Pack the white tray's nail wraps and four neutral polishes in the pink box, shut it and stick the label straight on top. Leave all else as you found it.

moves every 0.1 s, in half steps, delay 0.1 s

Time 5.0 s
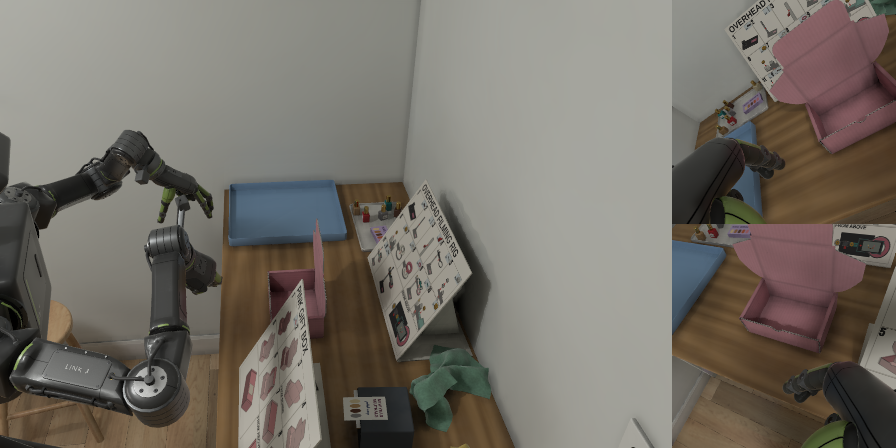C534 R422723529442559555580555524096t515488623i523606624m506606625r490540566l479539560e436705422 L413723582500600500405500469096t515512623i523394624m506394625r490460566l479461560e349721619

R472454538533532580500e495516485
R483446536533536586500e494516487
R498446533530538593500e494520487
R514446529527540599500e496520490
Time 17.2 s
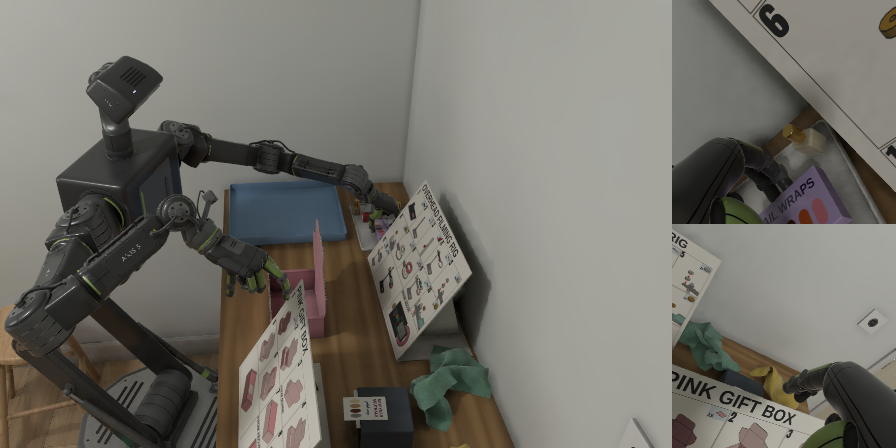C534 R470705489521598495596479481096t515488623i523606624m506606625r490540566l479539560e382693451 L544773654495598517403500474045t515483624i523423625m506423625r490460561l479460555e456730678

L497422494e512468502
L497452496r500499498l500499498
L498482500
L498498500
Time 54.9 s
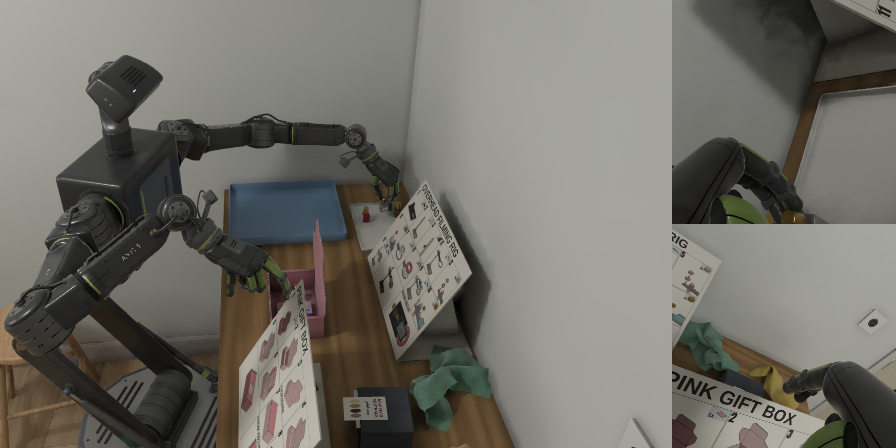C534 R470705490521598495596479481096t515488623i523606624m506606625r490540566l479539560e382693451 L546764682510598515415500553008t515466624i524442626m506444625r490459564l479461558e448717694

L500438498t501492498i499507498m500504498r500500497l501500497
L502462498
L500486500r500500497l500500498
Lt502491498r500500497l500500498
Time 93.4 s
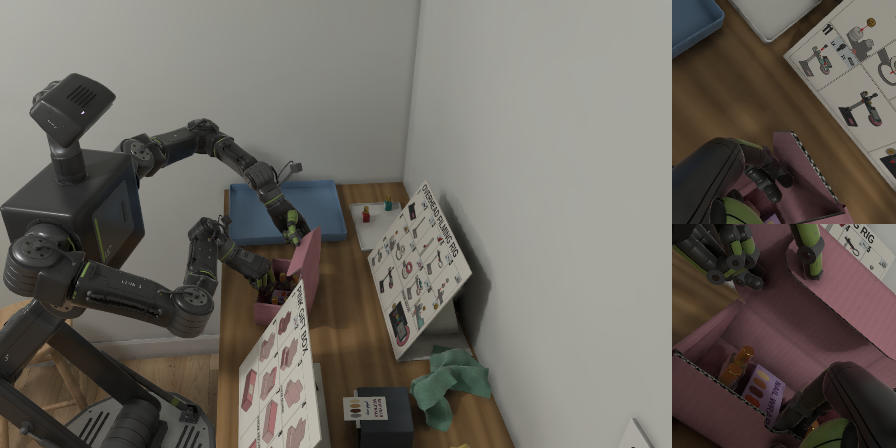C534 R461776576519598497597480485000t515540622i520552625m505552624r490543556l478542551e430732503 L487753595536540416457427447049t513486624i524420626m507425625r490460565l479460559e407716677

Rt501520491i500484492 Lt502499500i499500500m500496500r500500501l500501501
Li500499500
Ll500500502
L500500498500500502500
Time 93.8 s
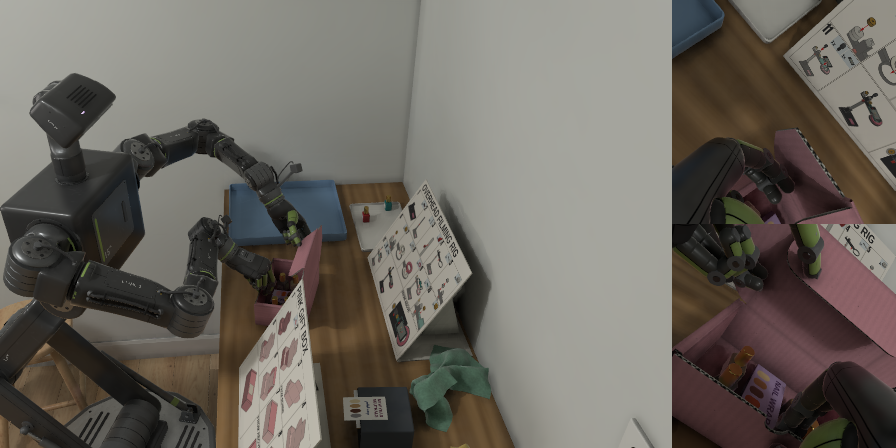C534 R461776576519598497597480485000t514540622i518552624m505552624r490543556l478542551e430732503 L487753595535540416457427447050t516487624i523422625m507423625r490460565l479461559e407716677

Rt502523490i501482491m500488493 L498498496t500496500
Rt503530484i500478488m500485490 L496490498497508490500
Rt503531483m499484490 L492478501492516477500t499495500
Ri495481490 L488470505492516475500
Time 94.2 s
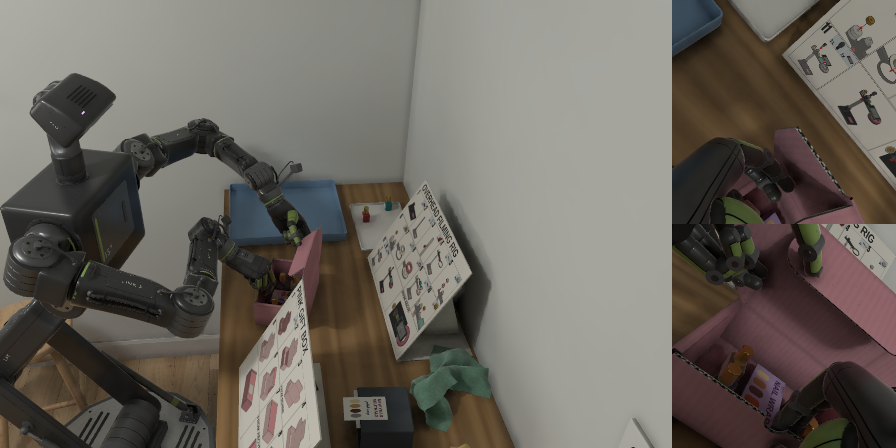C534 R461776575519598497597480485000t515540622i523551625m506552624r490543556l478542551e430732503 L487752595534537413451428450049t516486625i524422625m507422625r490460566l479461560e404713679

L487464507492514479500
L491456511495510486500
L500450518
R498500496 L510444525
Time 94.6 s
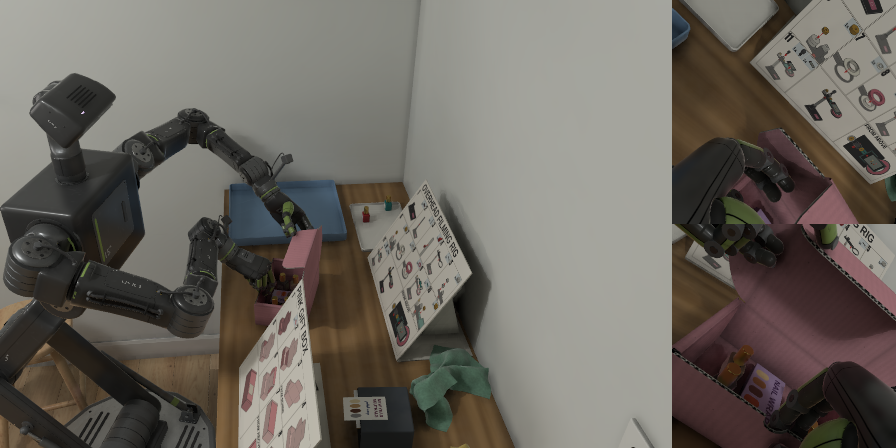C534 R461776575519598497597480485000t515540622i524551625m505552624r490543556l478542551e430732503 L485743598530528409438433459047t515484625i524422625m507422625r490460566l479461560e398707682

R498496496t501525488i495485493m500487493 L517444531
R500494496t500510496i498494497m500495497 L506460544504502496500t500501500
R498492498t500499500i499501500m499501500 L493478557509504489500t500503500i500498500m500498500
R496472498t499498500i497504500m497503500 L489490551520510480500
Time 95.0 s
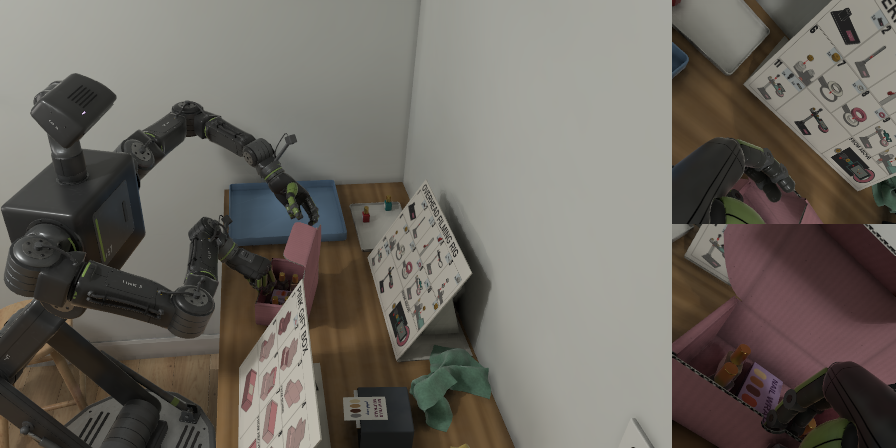C534 R461775575519598496597481485000t516539623i526551625m506552624r490543556l478542551e430732503 L487734607530530409436436458046t515483624i524422625m507422625r490460566l479461560e392700683

R496448496500498498500t500501500i499500500m499500500 L489496535531516471500t500504500i500498500m500497500
R497438486497494494500t500499500i499501500m500501500 L492498521539520464500
R498440474497490488500t500495500i500507500m500505500r500499501l500500501 L495500514543520462500t500503500i500498500m500498500
R498448452492484477500t500481501i500516500m500519500r500498504l500499504e514462453 L495500512545522460500i500498500
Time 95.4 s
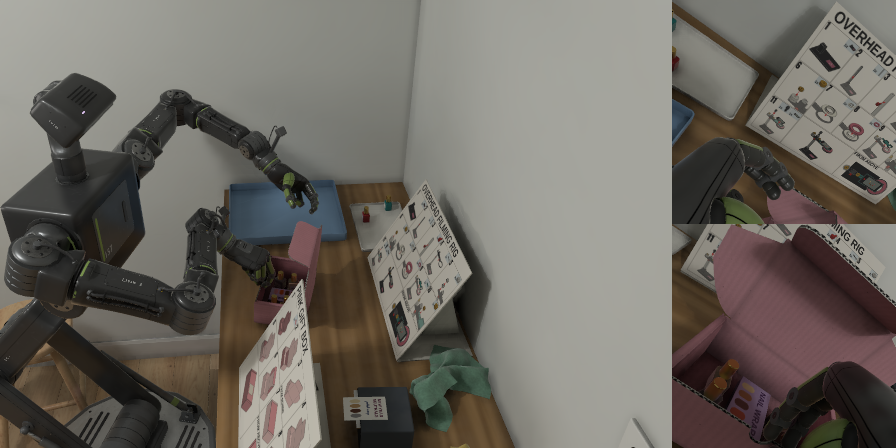C534 R460765573522597496597477488002t515537623i524554625m505555625r490543556l478542551e433727500 L485734615527545415419464454052t515487624i524420625m507419625r490460566l479461560e387695684

R496452432489476467500t500494501i500510500m501508500l500499503e512456429 L493500511547522460500t500503500i500497500m500498500
R499456422487472463500t500488501i500514501m501513501r500498506l501498505e506454413 L493500509546522458500
R505456421486474461500t500497500i499506500m501504500r500500504l501499503e498452410 L494500505546522458500t500503500i500497500m500497500
R518462430489476465500t500485500i500516500m501515500r500500504l500500503e490452413 L498502504544522458500
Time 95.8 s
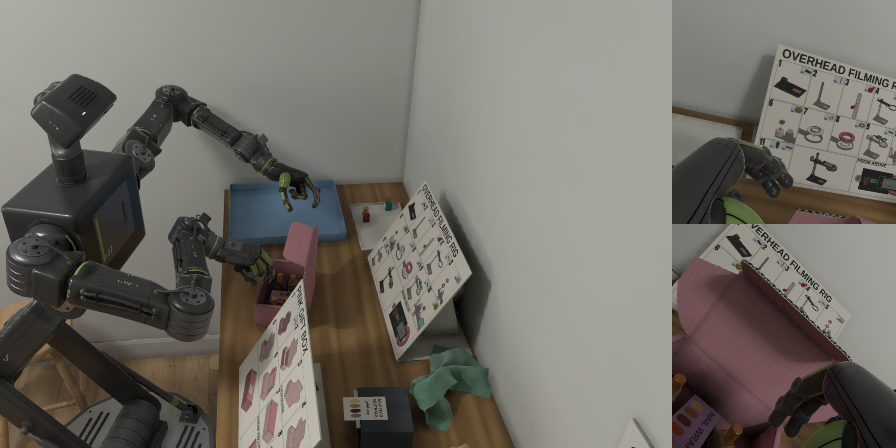C534 R462754558547588494588453508031t515524624i524570625m506570625r490541561l478540556e434717481 L484735618532564430407507464058t515490624i524417625m507417625r490460566l479461560e384693684

R535468439489478469500t500486500i500514500m501514500r500500502l500500502e482454415 L500504502544522458500
R551472443489480473500i500511500r500500502e476458418 L504508500546522458500
R563470446492480475500r500500502e471458424 L508506495546522458500
R569474443492482475500l501500501 L511508491546522458500
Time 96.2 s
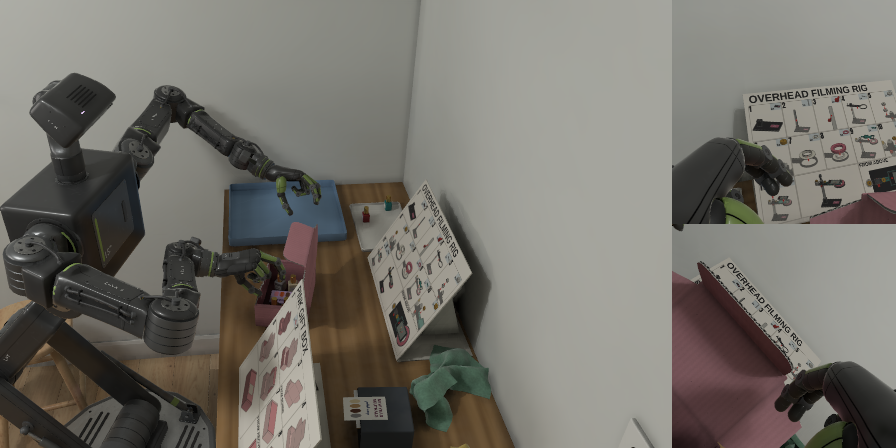C534 R472747545567574498572436526060t515509624i524585625m507585625r490541565l478540558e429707463 L485738619543574448411545490061t515491625i524415625m507415625r490460566l479461560e384696685

R565474442492484477500r500499501 L515506487546524458500
R539484460495490484500e476484460 L520510480546524458500e512510499
R511492485499496494500 L524510480546522458500e534520495
L528512481546522456500e535524493
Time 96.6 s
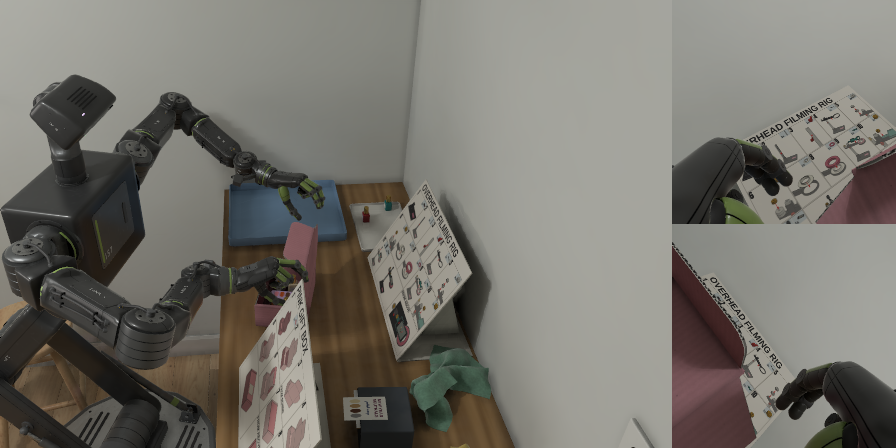C534 R483742536577564501559428536062t515508624i524585625m507585625r490540566l479540559e424703453 L490740616559573466431568525061t515491624i524415625m507415625r490460566l479461560e389700684

R498498500 L526510482544522458500e533520493
L515504487530514473500
hold
hold
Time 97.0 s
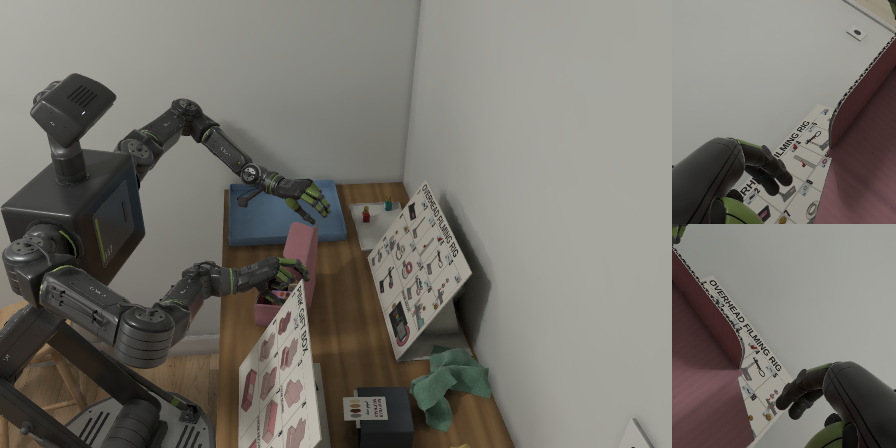C534 R484742536577564502559428536062t515508624i524585625m507585625r490540566l479540559e424703453 L496742614572565476453572551061t515491624i524415625m507415625r490460566l479461560e394703683

hold
hold
hold
R526500502 L525502492500498500500
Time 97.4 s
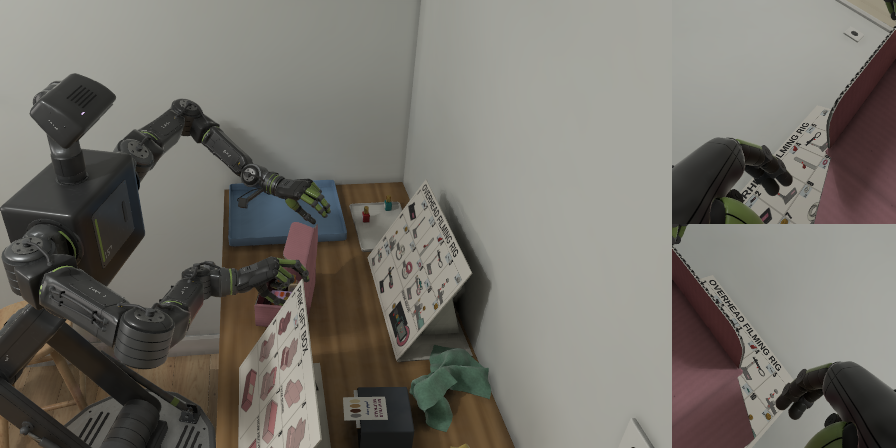C534 R484742536577564501559428536062t515508624i524585625m507585625r490540566l479540559e424703453 L496742614572564476453572551061t515491624i524415625m507415625r490460566l479461560e394703683

R555500503 L549506483502494500500
R565502504500498500500e512496519 L552506481502494500500
R559502507e514494521 L543504482500494500500
R543502510e514500523 L516502482500496498500
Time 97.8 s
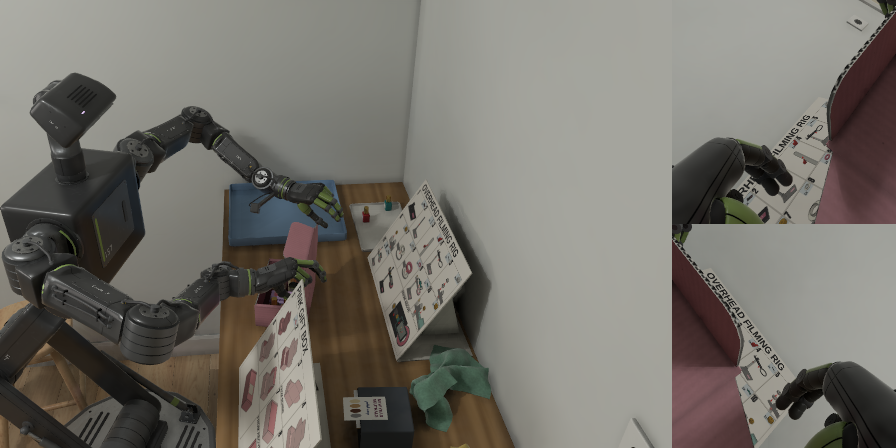C534 R497743537577564502559428536062t515508624i524585625m507585625r490540566l479540559e426703457 L507744611573565479451572549061t515491624i524415625m507415625r490460566l479461560e403709680

R523502514 L490502483
R505498514 L479500488
R489500513500498500500 L477500490
R481502510 L475500492502500500500
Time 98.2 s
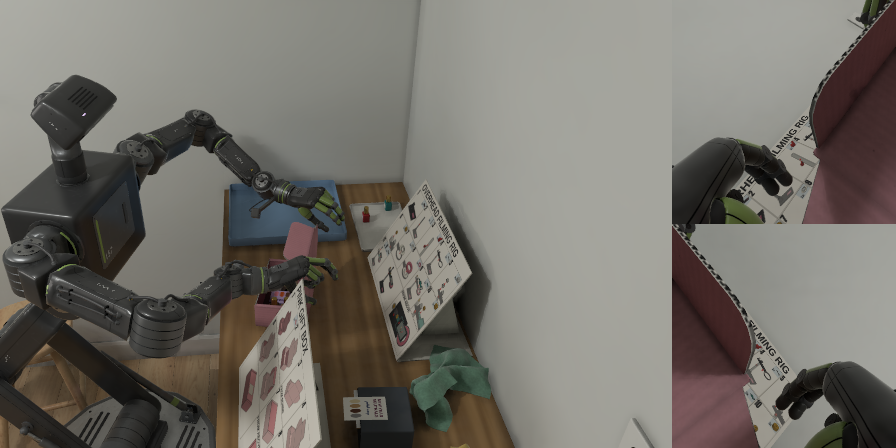C534 R499744541577564502559428537062t515508624i524585625m507585625r490540566l479540559e428704460 L504745609574564480451572549061t515491624i524415625m507415625r490460566l479461560e403710680

R477502510500498500500 L473500492
R475502508 L473502494
R474502506498498498500 L471504493502502500500
R473504509498496498500e500500502 L469504491t502501500
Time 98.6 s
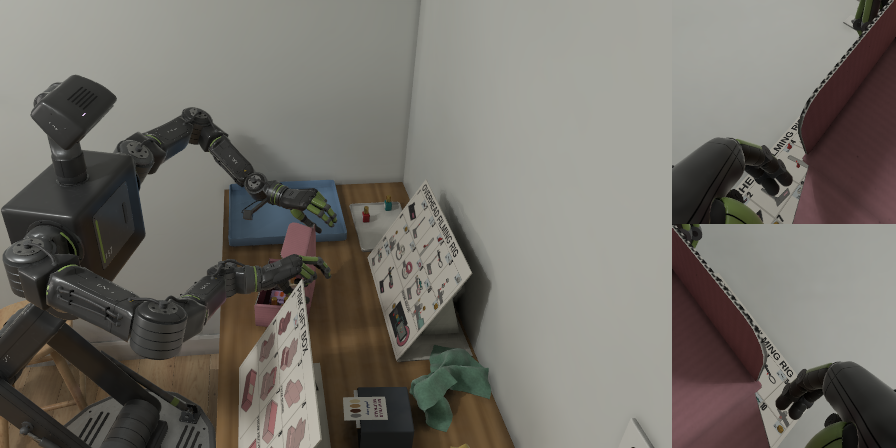C534 R495745543577564503558428538062t513508624i524585625m507585625r490540566l479540559e428705460 L498745608574564480452571551061t513491624i524415625m507415625r490460566l479461560e400708681

R473506511500496500500e503500506 L469504487
R473506515500496500500t503500501 L470506481500502500500t504500500
R472506519t505501501 L470510475t506498500
R474502522500496500500t507502501 L471504467500502500500t509497501
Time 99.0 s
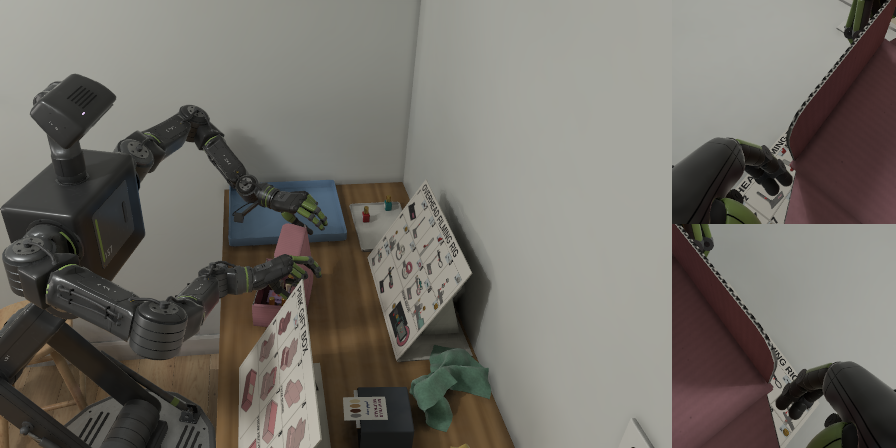C534 R489746545577564504557429541064t510506624i524585625m507585625r490540566l479540559e428705461 L492747605574564480452571552065t509495623i524415625m507415625r490460566l479461560e398707681

R476504528500496500500t509503501 L476504458t510496501
R483504532500498500500t509503501 L480502460500500498500t509496501
R487502535500498500500t508504501e515504533 L480500460502502496500t507495501
R488502539500498498500t503503500i500498500m500499500e515504537 L478502462501504494500t500494500i501502500m500502500
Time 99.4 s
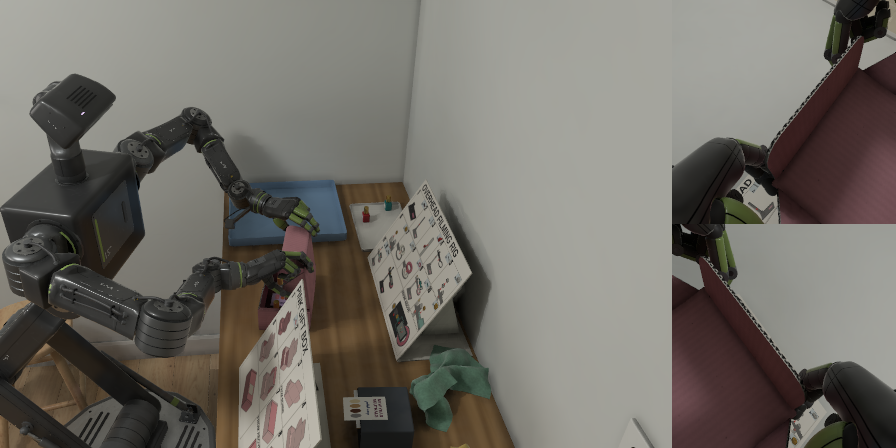C534 R485747552576564506556429543065t517506625i523586625m507585625r490540566l479540559e430707465 L488748598575564480453571553065t518494624i523413625m507415625r490460566l479461560e401709680

R486502539498498496500t500511499i500494500m500495499r500500499l500500499e516508539 L479502466501502492500t496488500i500506500m500505500r500500498l500500498
R485502536497498492500t500521498i500489499m499490498r500500497l500500497 L486502477501502494500t496483499i500510500m499508499r500500497
R485504532497498492500t500524497i499489499m499489498 Lt501486499i500507500m500505499r500500497l501500497
R490502521t501511499i500494500m500496500r500500497l500500498 Li501507500m500505500r500500497
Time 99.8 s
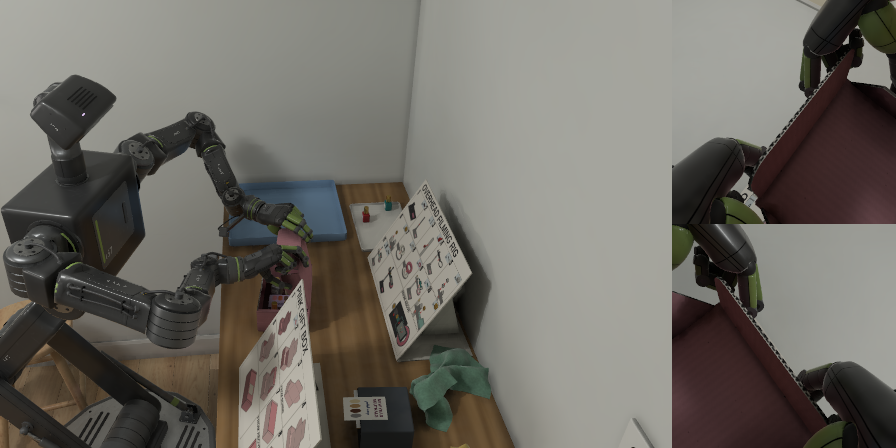C534 R483748559579561506553427544043t516519624i523580625m506576624r490540563l479540557e433709472 L485748594577561480457572554050t511485624i522419625m506422624r490460563l479461558e403712680

R495502511498498498500t501506499i500491500m500495500r500500497l500501498 Lt504493500r500500497l501499497
R497502506t500501500m500497501r500500497l501501498 Lt503496500i501503500m500501501r500500497
Rt500499501i501493500m500498501r500500497l500501498 Lt502497500i501501500l500500498
Rt500499501i501496500m500501501r500501498l500500498 Lt502498500i501500500m500498500r500499499l500500499
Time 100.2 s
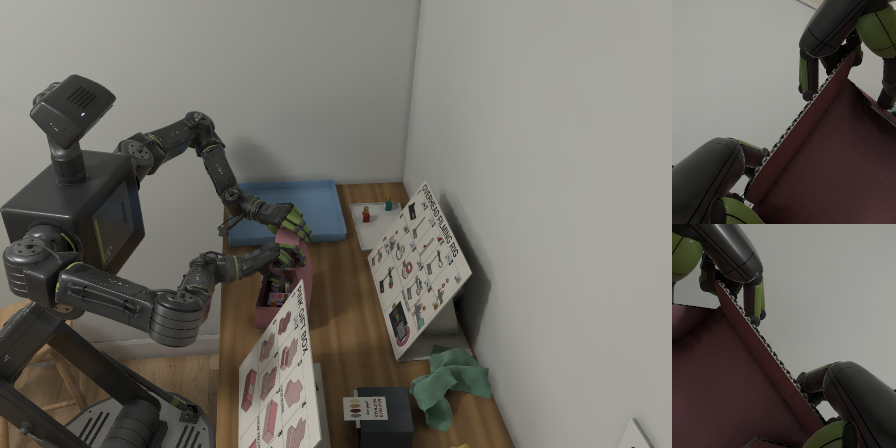C534 R483747560580560506552427545039t516520624i523577625m506572624r490540559l479541554e433710473 L485748594577561480457572554048t512486624i523421625m506424625r490460560l479460555e403712680

Rt500498500m500502500r500502500l500500499 L499498494i500499500r500499500
R496506502498498498500i500498500m500502500l500500501 L497498494500500498500t503498500i500499500r500499502l500500501
R486512503495494492500t501498500r500501502l500499502 L489504495501500492500t503498500m500499500r500500503l500500502
R476522502491490485500m500501500r500500503l500499503e494528499 L479512494503500488500t503498500l500500503
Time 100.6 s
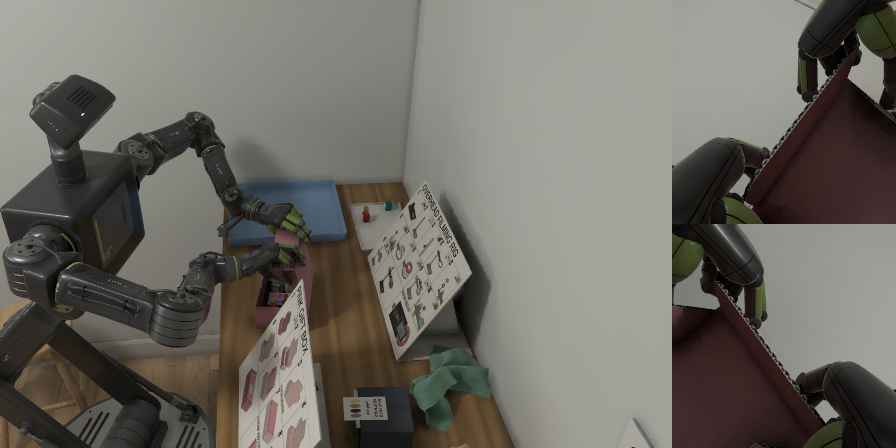C534 R482748560581558507549426546044t515517624i523577625m506574625r490541559l478540554e433710473 L484749594578559480458573554051t512487624i523420625m506422625r490459561l479460555e402712680

R472528505488492481500i501498500r500500504e492544499 L475518492505502486500t503499500r500500502
R472532507488494479500t501500500l501500502e492544505 L475520492505502484500
R475534508488494479500r500500503l501500502e491548507 L477522492504504482500t505505500i500495500m500493500r500501503l500501503
R479530508488494479500e488552503 L481520492504504482500t506505500
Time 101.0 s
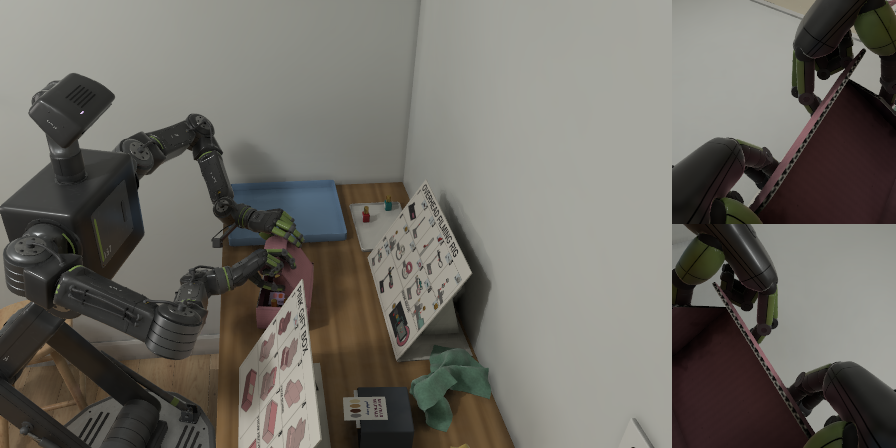C534 R476753561589545507534423554046t515515624i523577625m506575625r490541562l479540557e431719473 L480753593585550481469575558055t511490624i523419625m506420625r490459564l479460558e402714679

R480532506488494479500m500501500e484554501 L481522494504504482500t507504501r500500502
R482528502488496481500r500500502e482548498 L482520496506504481500t507501501
R487516485493498489500 L483522493506504481500t507500501
R493508468l500500501 L486522497505504484500t506498500
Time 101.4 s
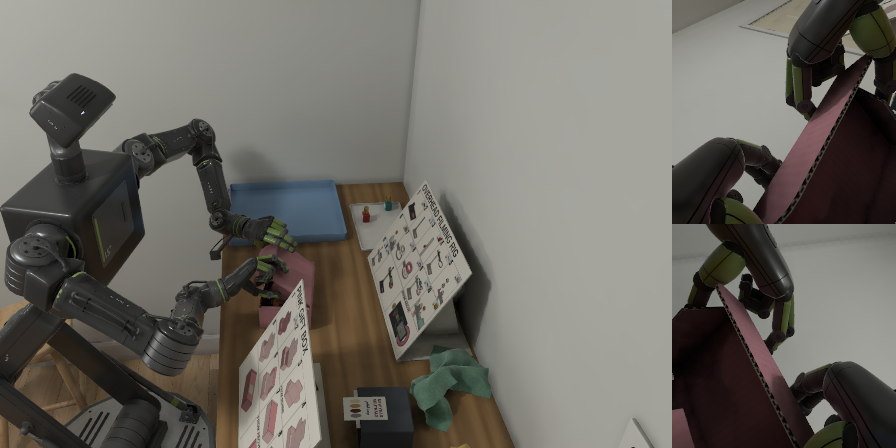C534 R473758560594534507523424561047t515514624i523577625m506576625r490541564l479540558e427729471 L476757593590538481481576562064t515495624i523415625m506415625r490459566l479461560e403718678

R496502474 L491512515503502490500t505498500
L499502528t501498500
R498498498 L500496522500500498500t497499500
L499496508
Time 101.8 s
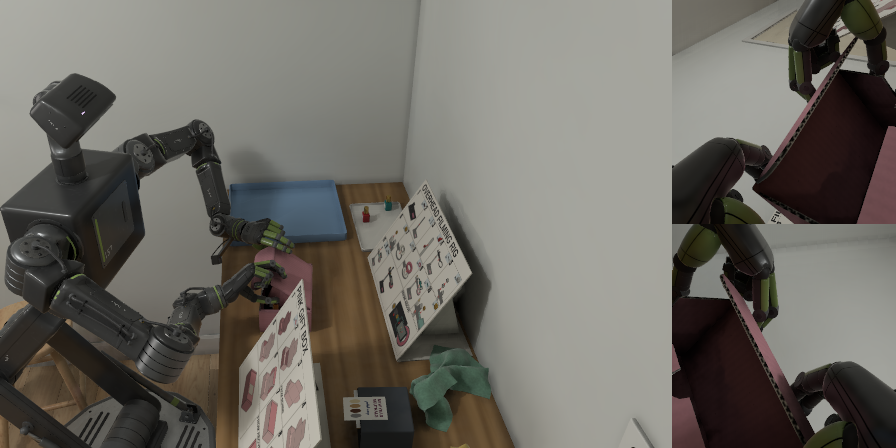C534 R473758557594534507523424561048t515514624i524578625m506576625r490541565l479540559e426728468 L476759597592534480485576563062t518492624i523415625m506415625r490459566l479461560e401717679

Rt500502500 Lt497499500
hold
hold
hold
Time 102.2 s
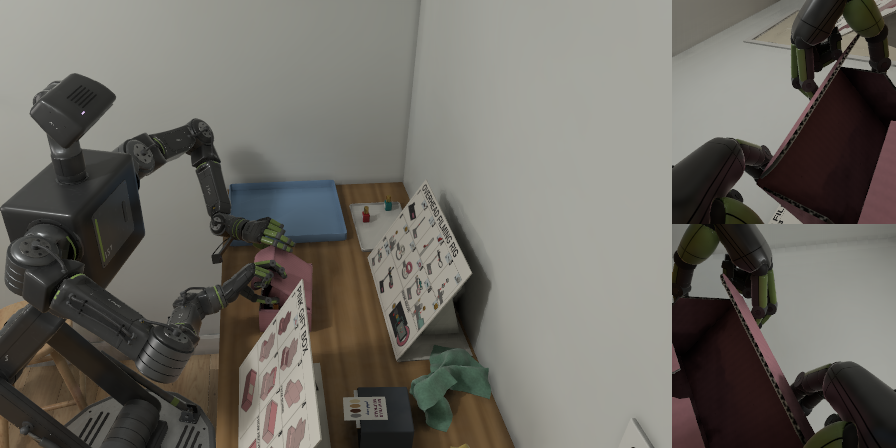C534 R473758557594534507523424561048t515514624i524578625m506576625r490541565l479540559e426728468 L476759597592534480485576563061t515492624i523415625m506415625r490459566l479461560e401717679

L495496492500494500500
R500498496 L495496484500488500500
R510488481500494498500 L494498480500486500500
R521478466500486498500 L494498482500488500500
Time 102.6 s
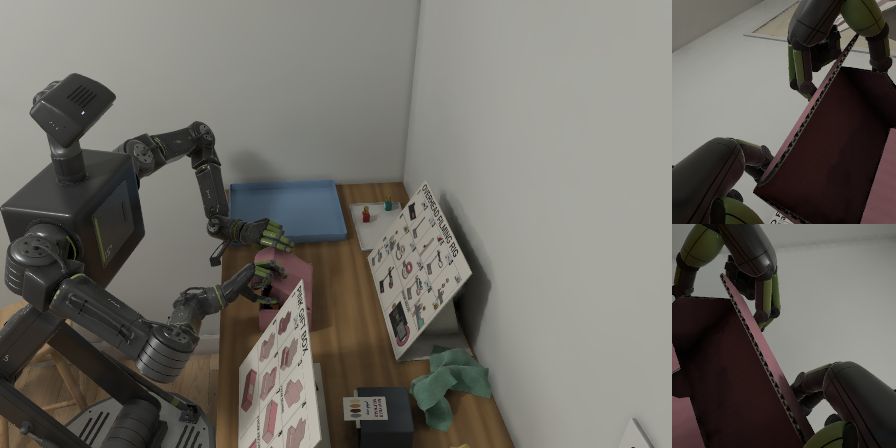C534 R474757556594534509522424561047t515514624i524577625m506576625r490541565l479540559e426727466 L475759595593534487480576562061t515492624i523415625m506415625r490459566l479461560e403720678

R522472458500486500500e491450449 L495498488
R516468454500490502500e487450451 L495498494502498500500
R504462459503496508500t500498500i500502500m500503500r500499501e486456457 Li501499500
R493458467504506518500t500497500i500505500m500505500e489460467
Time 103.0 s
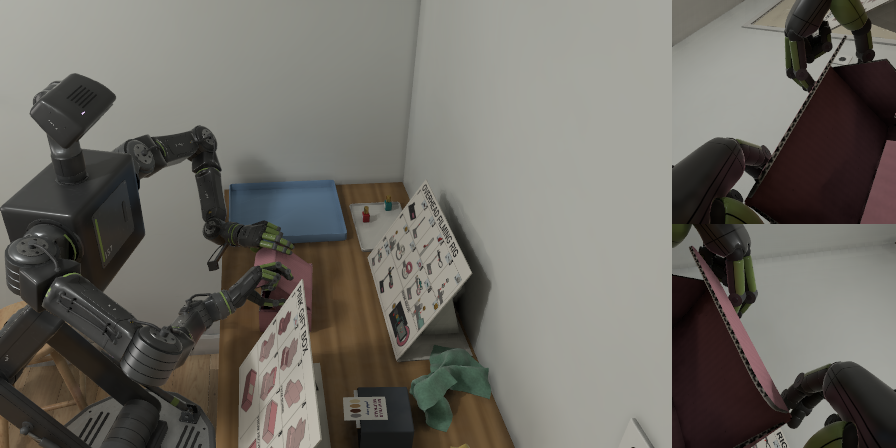C534 R477751547592536516519424562046t515515624i524576625m506576625r490541565l479540559e423716455 L475758594593535490479576561062t515492624i523415625m506415625r490459566l479461560e403722677

R490460483507514532500t500488500i500514500m500514500l500499501e499460484 L498498500e504496500
R494462499508520543500t500495500i500506500m500506500r500500501e511456505
R495466509509522551500t500487500i500513500m500513500l500500501e520448520
R495470512509524555500t500495500i500504500m500504500e523446530 Li500501500
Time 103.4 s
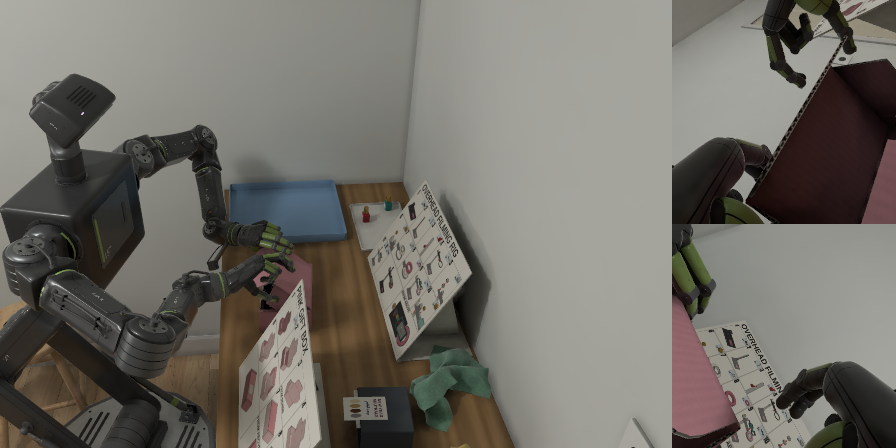C534 R476744545578562507550432553066t515506625i524587626m506588625r490540566l479539560e425706455 L475758594593534490479576561062t515492624i524414625m506415625r490459566l479461560e404721677

R495470516509524555500t500488500i500512500m500511500e523444536 Le502494500
R498472518511524557500t500494500i500506500m500506500e522446538 Le502498502
R496478520511526557500t500490499i500510499m500511500e520454540
R496478524509526557500m500507500e518458545 Li500502500
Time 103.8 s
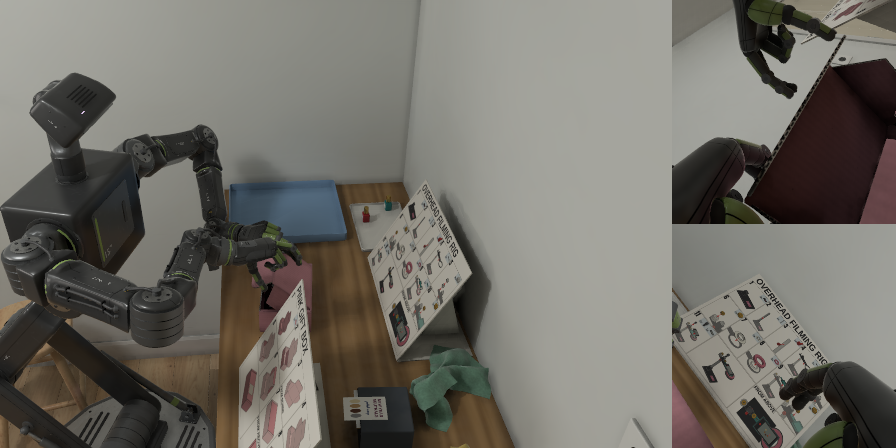C534 R474739550545589501583457536089t515495624i524599625m506599625r490540566l479539560e429695463 L475758594593535490479576561062t515492624i524414625m506415625r490459566l479461560e404721677

R499486534509524557500
R500492544511524557500
R505500556511524557500
R506512564511524557500 Li500501501
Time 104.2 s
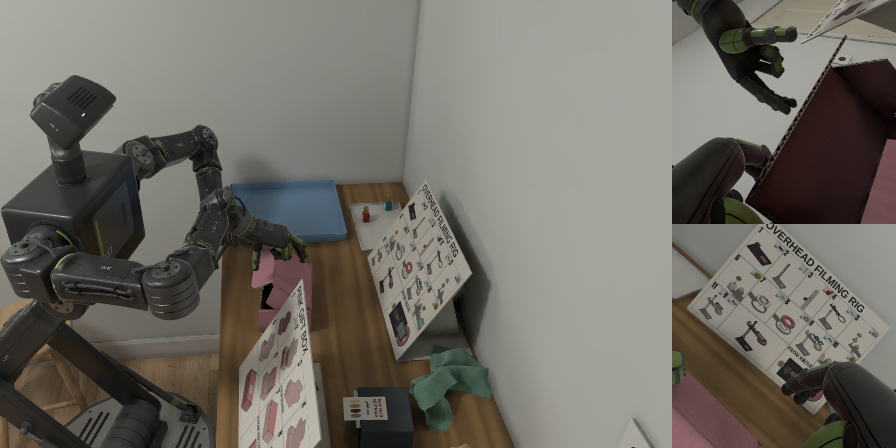C534 R474738560503600504598496517096t515490624i524603625m506603625r490540566l479539560e434692477 L475758594593535490478576561061t515492624i524415625m506415625r490459566l479461560e404721677

R504518564511522553500
R499524556508520545500
R499536534505512528500
R499544514503506510500e504522522
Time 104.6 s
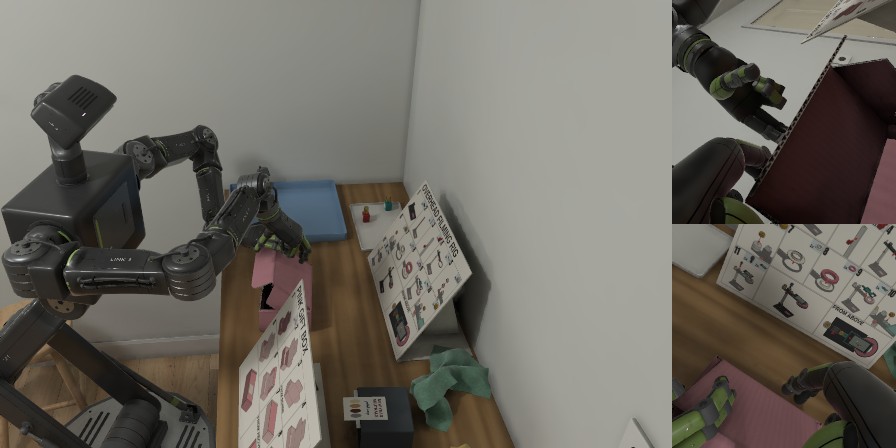C534 R473744572471595511596529504096t515490624i524603625m506603625r490540566l479539560e437697493 L475758594593535490478576561062t515492624i524414626m506415625r490459566l479461560e404721677

R500530502502502502500 Le498500498
hold
Li501502499
hold
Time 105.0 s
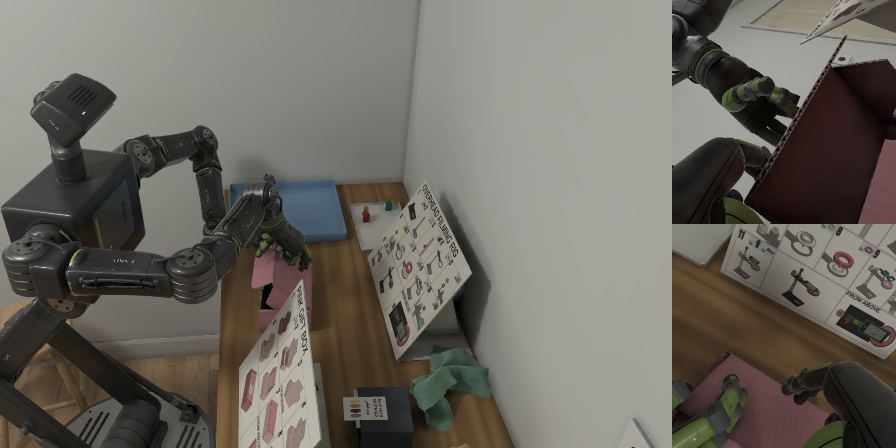C534 R473748573470594512595530504096t515490624i524603625m506603625r490540566l479539560e437699493 L475758594593535490478576561061t515492624i524415626m506415625r490459566l479461560e404721677

R498500498
R494514499500500498500 Li500499500
R490528499500500496500
R486532497499498494500
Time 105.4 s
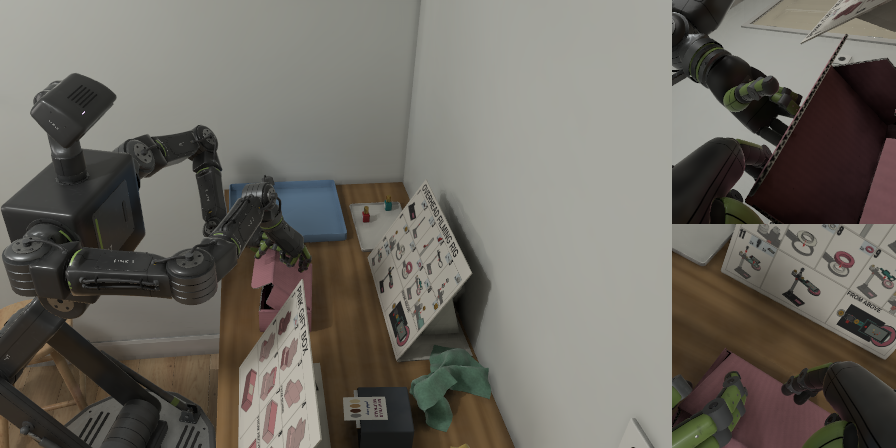C534 R472751573471595512596529503096t515490624i524603625m506603625r490540566l479539560e437701493 L475759594593535490478576561061t515492624i524415625m506415625r490459566l479461560e404721677

R486528497501498490500t500504501i500496501m500496500
R490522497501500484500t500509502i500494501r500500499l500500499e499504490
R494518497500500478500t500506500i500494500m500495500r500500499
R496514496502500476500t500499500i500496500m500494500
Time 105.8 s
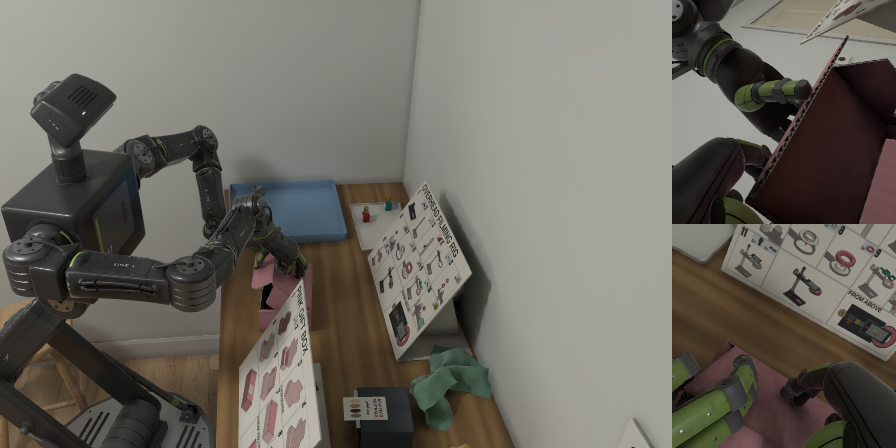C534 R471757573483598512598517504088t515496625i524597626m506600625r490540566l479539559e437703490 L475759594593535490479576561061t515492624i524415625m506415625r490459566l479461560e404721677

R498514498502500476500t500505501i500498501m500496501 L500494500
R498514498502500476500t500507502m500498501r500500499l500500499 L503480510500498500500
R500512498502500478500t500511501i500498500m500499500r500500498 L504462524
R502510500500500478500t500507501m500498500l500500499 L497456538496498500500
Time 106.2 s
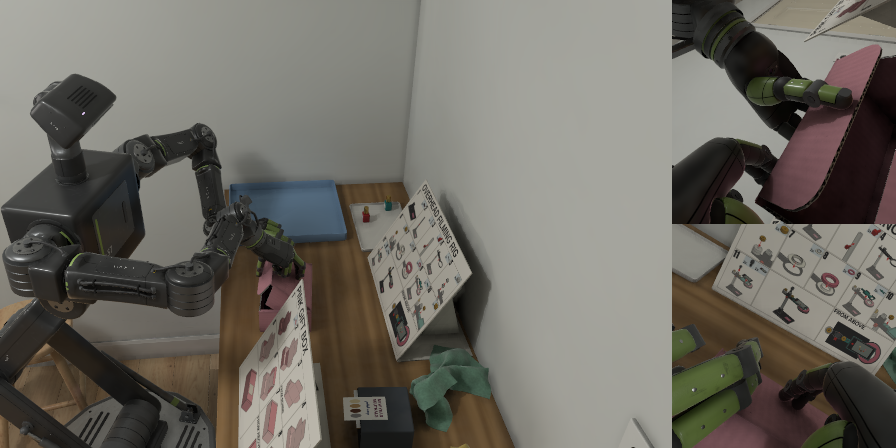C534 R472760573501599514600499505082t515499626i524595626m506596626r490540564l479539558e437704488 L475755596593535491478576561061t515492624i524415625m506415625r490459566l479461560e402718679

R504508500500500480500t500504500i500499500 L490456547492500505500t500495500i500505500m500504500
R502506500501500488500t500504500i500499500m500498500l500500499 L492462547483504514500t500490500i499505500r500500499l500500499
Rm500498500 L498466540470506521500t500496500i500504500m500504500r500501500l501500500
L503470536462508526500t500496500i500505500m500504500
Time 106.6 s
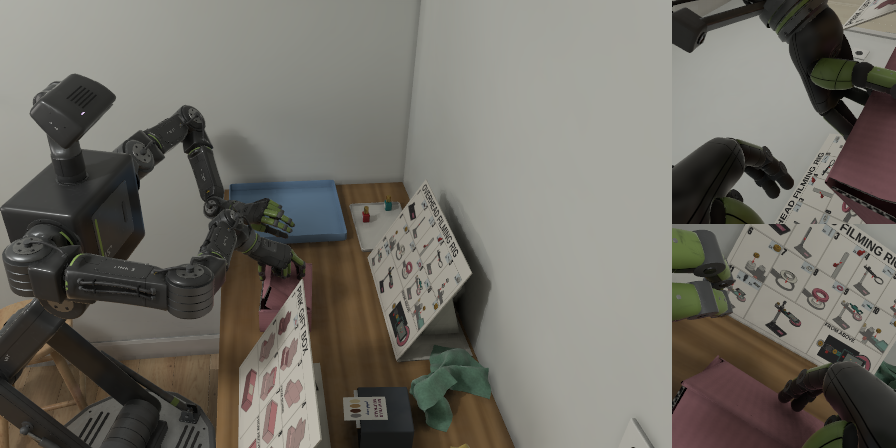C534 R473761573510599513599489505078t515501625i524593626m506594625r490540563l478539557e437706488 L474747606589542483471581551050t515485624i524420625m506419625r490460565l479461559e393706683

Rt500504500i500499500m500498500r500501500 L503474536459508530500t500491500i500511500m500510500r500500501
Rt500505500i500499500 L503478538459508530500t500494499i500502500m500502500r500499500
Ri500498500 L503480534460508528500t501481496i499508499m500508498r500499498l500500498
Rt501505500i500498500m500498500 L502486520476504518500t500497500i500504500m500504500r499500500l499500500
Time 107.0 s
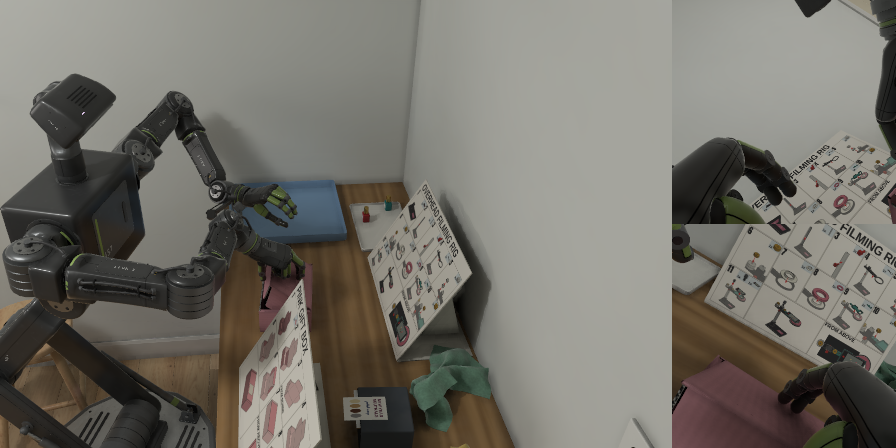C534 R473761573510599513599490505075t515502625i524592626m506592625r490541562l478539557e437706488 L475742614577552463455585527034t515475623i524427625m506426624r490459565l479461559e385697685

Rt501505500i500498500 Lr500500501
Rt500506500i500498500m500498500 L500498498498500500500t500503501m500500501l500500501
Rt500506500i500498500m500498500 Lt501484496i499508498m500507498r500500498l501500498
Rt500506500i500498500m500498500 L498498498t500501500i500501500m500500501r500501500l501500500
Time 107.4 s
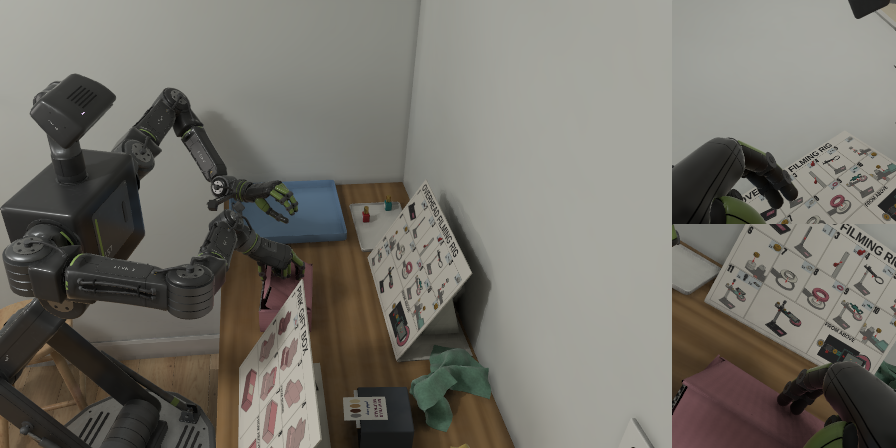C534 R473761573510599513599490505071t515504625i523589626m506590625r490541562l478539557e437706488 L475742615575553461453585524024t516471623i523433625m506431624r490459566l479461559e385696685

Rt500506500i500498500m500497500 Li500498501m500500501
Ri500498500 Lr500500501l500500501
Rt500506500i500498500m500497500 Li500498500
Ri500497500m500496500 L498498496
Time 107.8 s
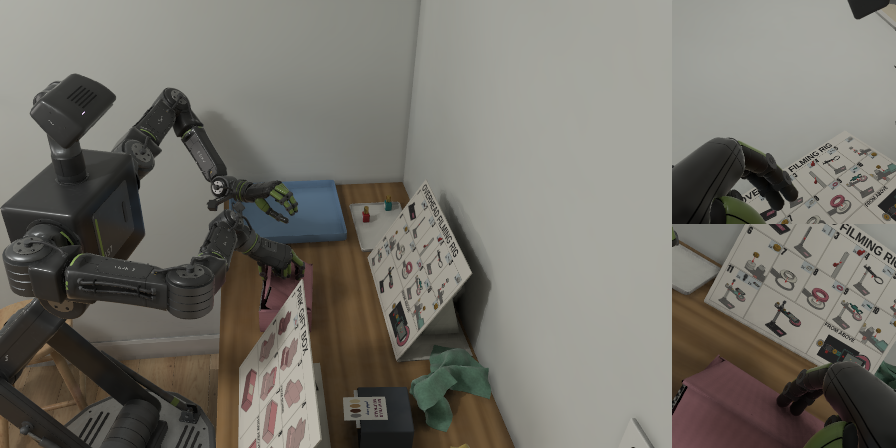C534 R473761573510599513599489505068t515505625i524588626m506589625r490541562l478539557e437706488 L475742615575552461453585524029t515475624i523431626m506431625r490460566l479461560e385696685

hold
Rt500506500m500495500
hold
hold
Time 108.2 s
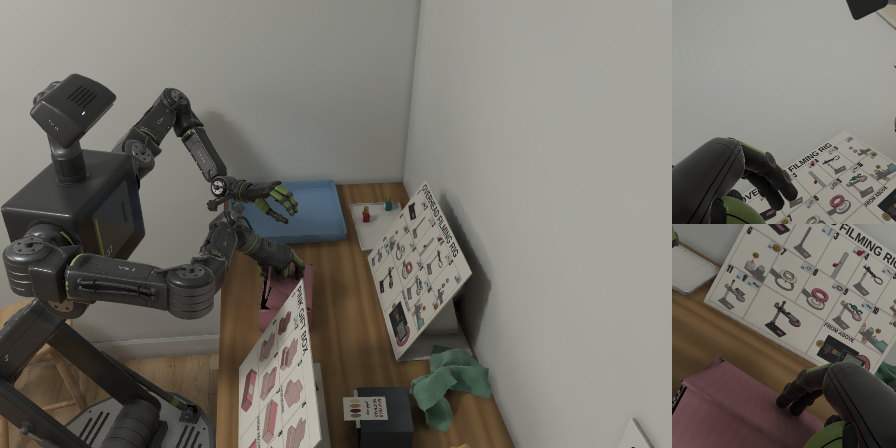C534 R473761573510599513599489505067t515507625i524587626m506589626r490541562l478539557e437706488 L475742614575553461453585524029t515475624i523431625m506431625r490460566l479461560e385696685

Ri500497500m500495499
R494504499502500498500 L498492496507504507500
R490512497501500492500t501506500 L495482494516512521500
R486518497501500490500e500506504 L493476495523516528500
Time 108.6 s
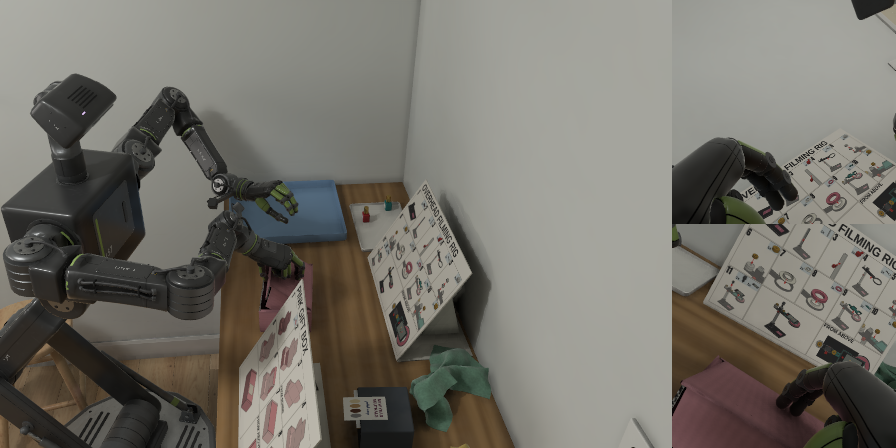C534 R473762573513598514599486505066t515507625i524587626m507589625r490541562l478539557e437707488 L475741614570560461448580530029t515475624i523431625m506431625r490460566l479461560e382693685

R488520497501500492500 L491476495525516532500
R490518497500500498500t500505500 L491478495525516532500
R489512495499500508500 L493478493523518530500
R489508495499500514500t500504500m499495501 L495482492519518528500e502504502
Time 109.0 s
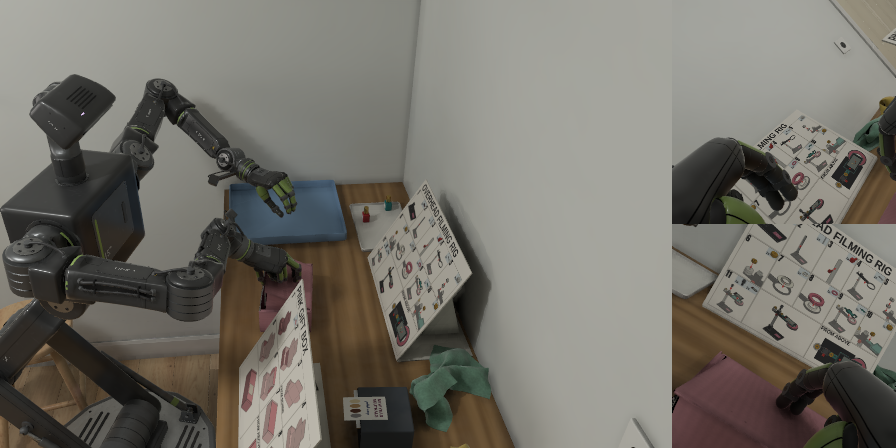C534 R471765573516598514598483505065t515508625i524587626m507590625r490541563l478539557e436707488 L472737614548581466437559551029t515475624i523431625m506431625r490460566l479461560e377689684

R492506497500502518500t500501500i499500500m499496501r500499501l501500501 L493484491516518523500e508514503
R492508497500502520500t500496500i500503500m499498501r500499503l501500502 L491488489510520517500
R492512499498500524500t500495500i500504500m499499501l500500502 L493490493505520512500
R496512498498500526500m499497500r500500502 L491492493499522506500
